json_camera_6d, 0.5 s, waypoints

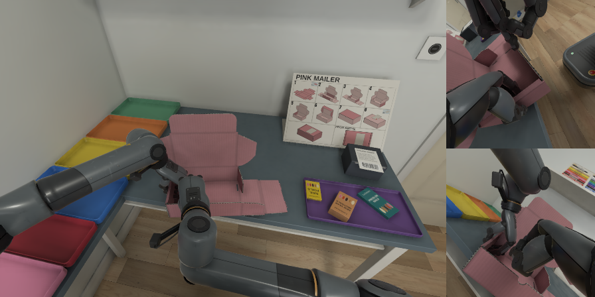R -98 130 620, -9 28 96, -15 -95 27, 0, tips 34 45 86, 23 37 120, 6 44 75, -13 40 67. L -172 153 719, -25 73 64, -97 -17 -19, 4, tips 17 -36 122, 24 -57 122, 6 -57 121, -13 -57 120. Base. Head 9 41. Camera 1402, 0 -75 -66
{"right": {"position": [-0.098, 0.130, 0.620], "rotation": [-0.986, 0.116, -0.123, -0.145, -0.953, 0.265], "gripper": 0.000, "thumb": [0.034, 0.045, 0.086], "index": [0.023, 0.037, 0.120], "middle": [0.006, 0.044, 0.075], "ring": [-0.013, 0.040, 0.067]}, "left": {"position": [-0.172, 0.153, 0.719], "rotation": [0.028, 0.666, -0.745, -0.967, -0.172, -0.190], "gripper": 0.004, "thumb": [0.017, -0.036, 0.122], "index": [0.024, -0.057, 0.122], "middle": [0.006, -0.057, 0.121], "ring": [-0.013, -0.057, 0.120]}, "base": [0.000, 0.000, 0.000], "head": [0.150, 0.720]}

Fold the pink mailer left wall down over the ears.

{"right": {"position": [-0.159, 0.126, 0.648], "rotation": [-0.980, 0.132, -0.148, -0.142, -0.988, 0.065], "gripper": 0.000, "thumb": [0.025, 0.044, 0.083], "index": [0.023, 0.043, 0.122], "middle": [0.006, 0.044, 0.075], "ring": [-0.013, 0.040, 0.067]}, "left": {"position": [-0.173, 0.162, 0.727], "rotation": [0.029, 0.657, -0.753, -0.966, -0.176, -0.191], "gripper": 0.000, "thumb": [0.021, -0.061, 0.111], "index": [0.024, -0.048, 0.119], "middle": [0.006, -0.055, 0.121], "ring": [-0.014, -0.055, 0.120]}, "base": [0.000, 0.000, 0.000], "head": [0.151, 0.720]}
